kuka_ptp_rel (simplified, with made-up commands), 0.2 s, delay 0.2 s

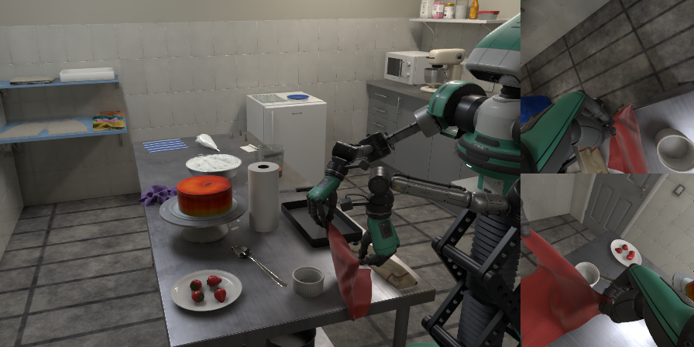R joints 52 31 -50 93 43 -70 37, 571 -75 997, -4 17 -99, 98 20 0, 0, tips 15 39 125, 20 52 126, 4 51 127, -13 47 122, -28 49 109. L joints 70 26 -61 68 65 -102 136, 574 140 994, 7 -57 -82, 18 -80 57, 0, tips 16 -42 125, 22 -51 126, 3 -48 125, -13 -47 121, -27 -49 109. Torso joints 344. Base. Camera 1152 1011 1594, -31 -89 -34, -94 33 -1

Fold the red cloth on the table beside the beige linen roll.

L: PTP_REL {A1 0.12, A2 -0.25, A3 -0.03, A4 -0.29, A5 -0.05, A6 -0.01, A7 -0.03}
L: GRIP(0.2)
